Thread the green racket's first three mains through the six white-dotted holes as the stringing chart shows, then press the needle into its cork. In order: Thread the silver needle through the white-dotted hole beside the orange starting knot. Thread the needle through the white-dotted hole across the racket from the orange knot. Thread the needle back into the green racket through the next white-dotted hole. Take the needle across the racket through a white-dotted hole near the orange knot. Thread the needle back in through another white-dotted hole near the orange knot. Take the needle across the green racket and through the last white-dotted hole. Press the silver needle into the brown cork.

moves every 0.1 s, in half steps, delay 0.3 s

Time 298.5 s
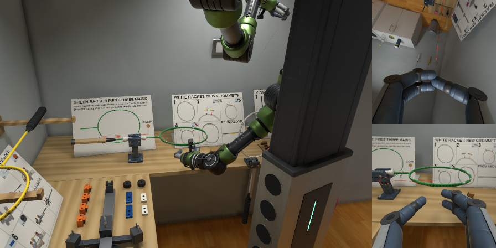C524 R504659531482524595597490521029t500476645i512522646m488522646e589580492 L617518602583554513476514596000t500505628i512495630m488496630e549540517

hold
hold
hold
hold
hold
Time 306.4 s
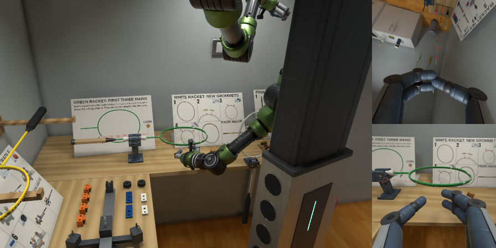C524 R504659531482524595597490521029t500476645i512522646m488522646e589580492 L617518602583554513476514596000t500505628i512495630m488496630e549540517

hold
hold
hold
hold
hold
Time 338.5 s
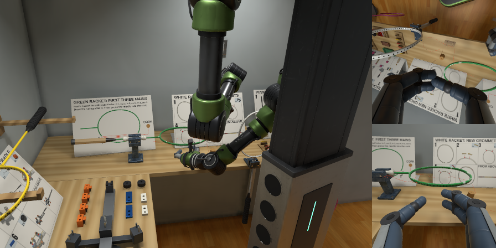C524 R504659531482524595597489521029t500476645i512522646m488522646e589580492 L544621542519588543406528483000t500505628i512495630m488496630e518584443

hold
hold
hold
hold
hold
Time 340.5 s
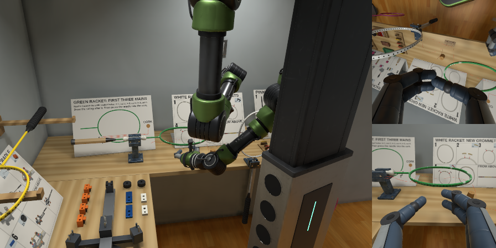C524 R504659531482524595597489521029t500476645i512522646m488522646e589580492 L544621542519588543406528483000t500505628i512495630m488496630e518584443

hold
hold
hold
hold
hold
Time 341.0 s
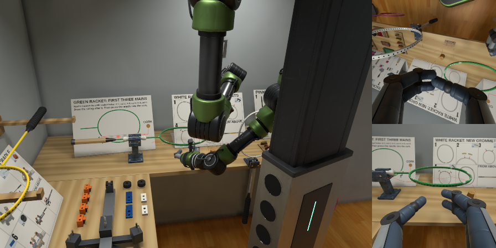C524 R504659531482524595597489521029t500476645i512522646m488522646e589580492 L544621542519588543406528483000t500505628i512495630m488496630e518584443

hold
hold
hold
hold
hold
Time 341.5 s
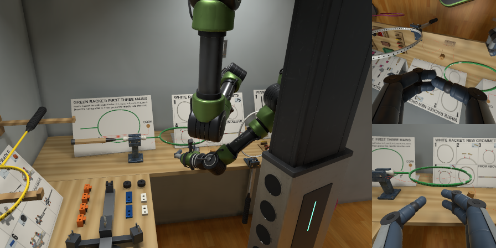C524 R504659531482524595597489521029t500476645i512522646m488522646e589580492 L544621542519588543406528483000t500505628i512495630m488496630e518584443

hold
hold
hold
hold
hold
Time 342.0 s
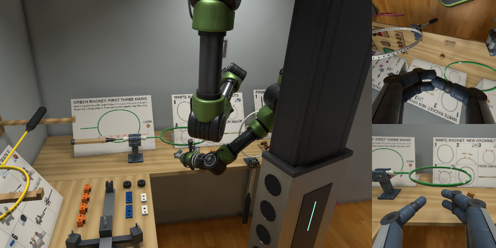C524 R504659531482524595597489521029t500476645i512522646m488522646e589580492 L544621542519588543406528483000t500505628i512495630m488496630e518584443

hold
hold
hold
hold
hold
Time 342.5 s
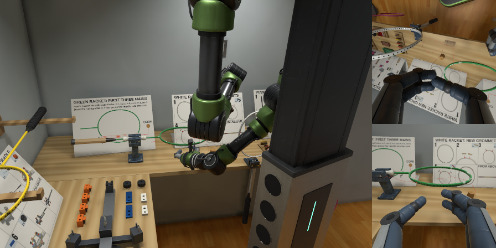C524 R504659531482524595597489521029t500476645i512522646m488522646e589580492 L544621542519588543406528483000t500505628i512495630m488496630e518584443

hold
hold
hold
hold
hold
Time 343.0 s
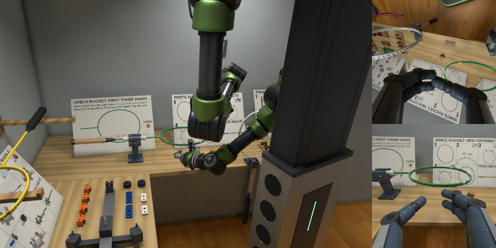C524 R504659531482524595597489521029t500476645i512522646m488522646e589580492 L544621542519588543406528483000t500505628i512495630m488496630e518584443

hold
hold
hold
hold
hold
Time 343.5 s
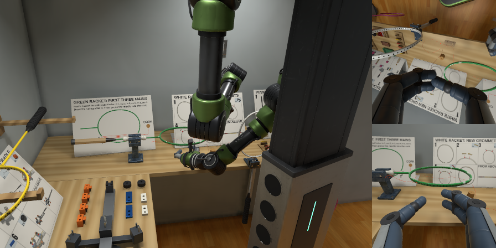C524 R504659531482524595597489521029t500476645i512522646m488522646e589580492 L544621542519588543406528483000t500505628i512495630m488496630e518584443

hold
hold
hold
hold
hold
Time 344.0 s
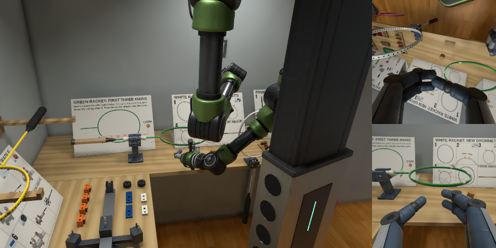C524 R504659531482524595597489521029t500476645i512522646m488522646e589580492 L544621542519588543406528483000t500505628i512495630m488496630e518584443

hold
hold
hold
hold
hold
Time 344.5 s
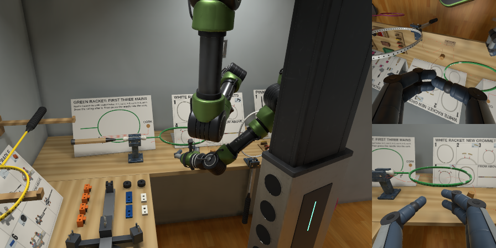C524 R504659531482524595597489521029t500476645i512522646m488522646e589580492 L544621542519588543406528483000t500505628i512495630m488496630e518584443

hold
hold
hold
hold
hold
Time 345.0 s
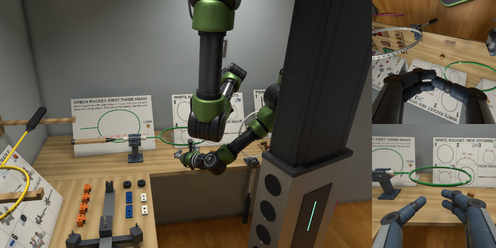C524 R504659531482524595597489521029t500476645i512522646m488522646e589580492 L544621542519588543406528483000t500505628i512495630m488496630e518584443

hold
hold
hold
hold
hold
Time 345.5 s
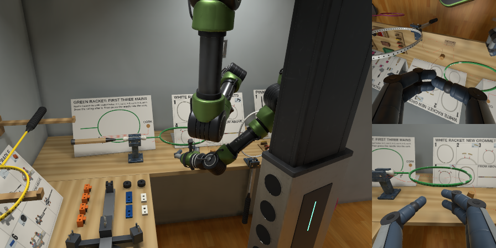C524 R504659531482524595597489521029t500476645i512522646m488522646e589580492 L544621542519588543406528483000t500505628i512495630m488496630e518584443

hold
hold
hold
hold
hold
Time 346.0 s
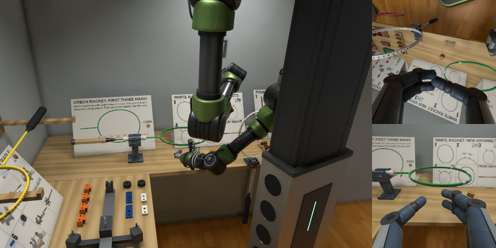C524 R504659531482524595597489521029t500476645i512522646m488522646e589580492 L544621542519588543406528483000t500505628i512495630m488496630e518584443

hold
hold
hold
hold
hold
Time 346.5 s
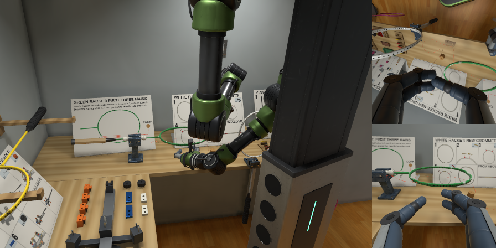C524 R504659531482524595597489521029t500476645i512522646m488522646e589580492 L544621542519588543406528483000t500505628i512495630m488496630e518584443

hold
hold
hold
hold
hold
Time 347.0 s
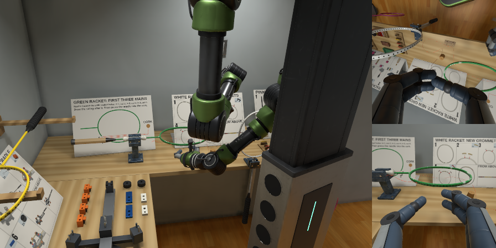C524 R504659531482524595597489521029t500476645i512522646m488522646e589580492 L544621542519588543406528483000t500505628i512495630m488496630e518584443

hold
hold
hold
hold
hold
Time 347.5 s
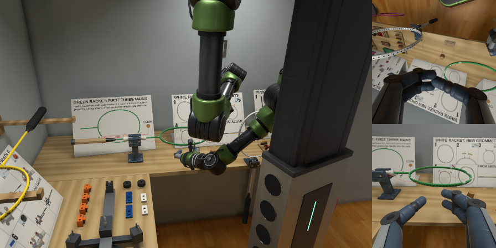C524 R504659531482524595597489521029t500476645i512522646m488522646e589580492 L544621542519588543406528483000t500505628i512495630m488496630e518584443

hold
hold
hold
hold
hold
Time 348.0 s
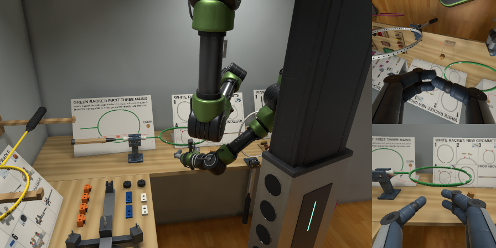C524 R504659531482524595597489521029t500476645i512522646m488522646e589580492 L544621542519588543406528483000t500505628i512495630m488496630e518584443

hold
hold
hold
hold
hold
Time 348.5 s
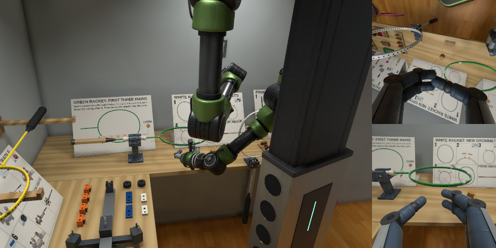C524 R504659531482524595597489521029t500476645i512522646m488522646e589580492 L544621542519588543406528483000t500505628i512495630m488496630e518584443

hold
hold
hold
hold
hold
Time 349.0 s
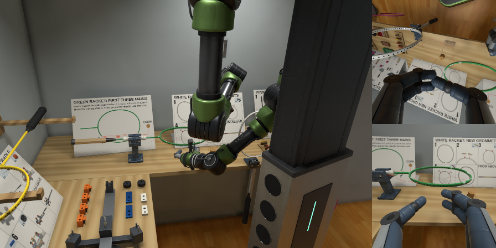C524 R504659531482524595597489521029t500476645i512522646m488522646e589580492 L544621542519588543406528483000t500505628i512495630m488496630e518584443

hold
hold
hold
hold
hold
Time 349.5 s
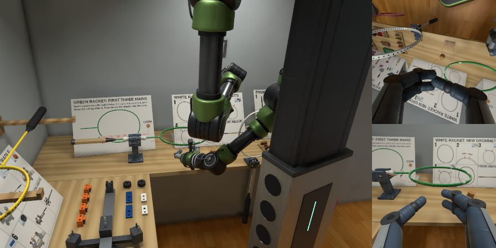C524 R504659531482524595597489521029t500476645i512522646m488522646e589580492 L544621542519588543406528483000t500505628i512495630m488496630e518584443

hold
hold
hold
hold
hold
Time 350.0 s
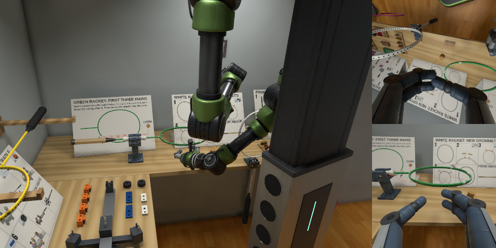C524 R504659531482524595597489521029t500476645i512522646m488522646e589580492 L544621542519588543406528483000t500505628i512495630m488496630e518584443

hold
hold
hold
hold
hold
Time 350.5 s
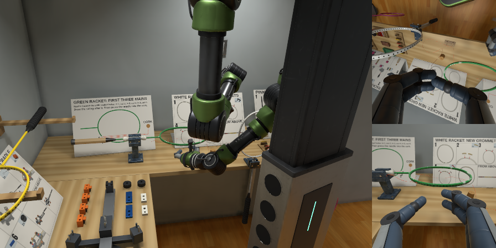C524 R504659531482524595597489521029t500476645i512522646m488522646e589580492 L544621542519588543406528483000t500505628i512495630m488496630e518584443

hold
hold
hold
hold
hold
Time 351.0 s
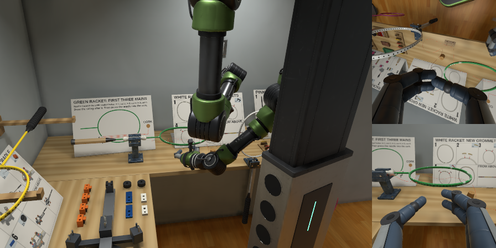C524 R504659531482524595597489521029t500476645i512522646m488522646e589580492 L544621542519588543406528483000t500505628i512495630m488496630e518584443

hold
hold
hold
hold
hold
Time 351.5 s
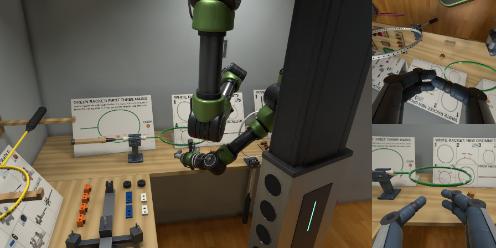C524 R504659531482524595597489521029t500476645i512522646m488522646e589580492 L544621542519588543406528483000t500505628i512495630m488496630e518584443

hold
hold
hold
hold
hold
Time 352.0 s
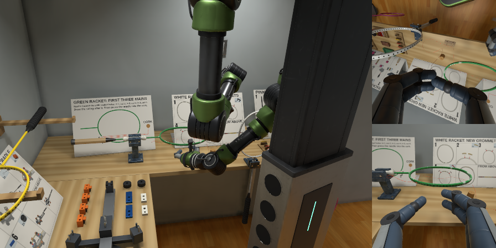C524 R504659531482524595597489521029t500476645i512522646m488522646e589580492 L544621542519588543406528483000t500505628i512495630m488496630e518584443

hold
L502508499498494499500
L502522501494490500500
L501538504489482499500
L500552506487478499500
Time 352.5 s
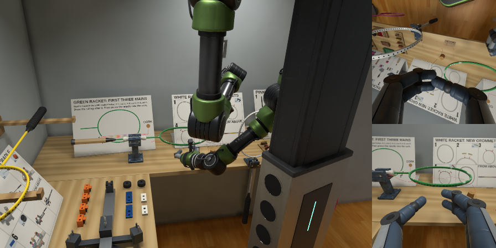C524 R504659531482524595597489521029t500476645i512522646m488522646e589580492 L544621542519588543406528483000t500505628i512495630m488496630e518584443

L501560510487474499500
L502564514487474499500
L502566516486470495500
L501564518485468489500
L499564519486464485500
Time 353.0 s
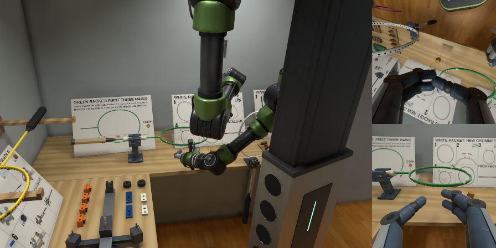C524 R504659531482524595597489521029t500476645i512522646m488522646e589580492 L544629544514591539409528469000t500505628i512495630m488496630e520584447

L495560520487464483500
L497558521490464484500
L499554519490466484500
L501552518490468484500
L498548517490468484500
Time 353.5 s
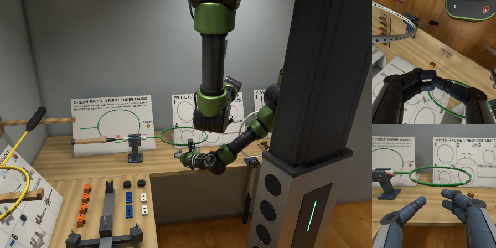C524 R504659531482524595597490521029t500476645i512522646m488522646e589580492 L543642548514593534421531448000t500505628i512495630m488496630e522583456

L496544517490472486500
L494540516491476488500
L492536517494482491500
L491534515496488493500
L489530515
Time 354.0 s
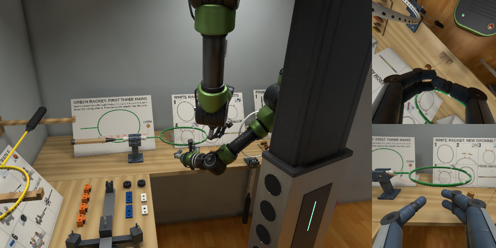C524 R504659531482524595597490521029t500476645i512522646m488522646e589580492 L543651552516594531436534431000t500505628i512495630m488496630e523582464

L491528513497494497500
L491524513497496497500
L492522510497496497500
L494518510
L496514507499498498500
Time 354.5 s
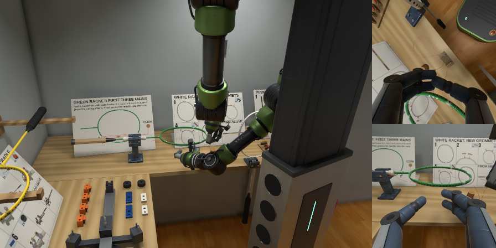C524 R504659531482524595597490521029t500476645i512522646m488522646e589580492 L541658555518594529444534425000t500505628i512495630m488496630e524580469

hold
L500504500500498500500
hold
hold
hold
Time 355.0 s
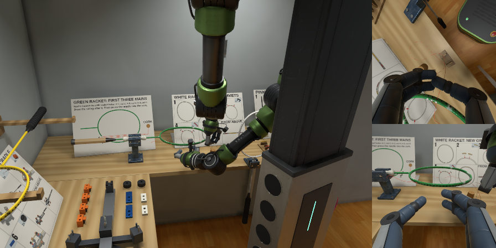C524 R504659531482524595597490521029t500476645i512522646m488522646e589580492 L540662557519594528446534423000t500505628i512495630m488496630e523579473

hold
hold
L499498498
hold
hold
